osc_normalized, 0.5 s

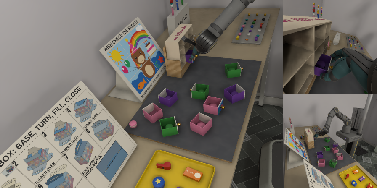R 579 -32 75, 54 -12 -84, -21 -98 1, 47, tips 13 10 104, 18 70 105, 3 69 105. Base. Camera 311 948 677, 41 -68 -61, -91 -38 -19

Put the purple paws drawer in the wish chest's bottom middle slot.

[0.053, -0.002, -0.003, 0.000, 0.000, 0.000, 0.20, 0.008, -0.004, 0.000, 0.000, 0.000, 0.000, 0.000, 0.000, 0.000, 0.000, 0.000, 0.000]
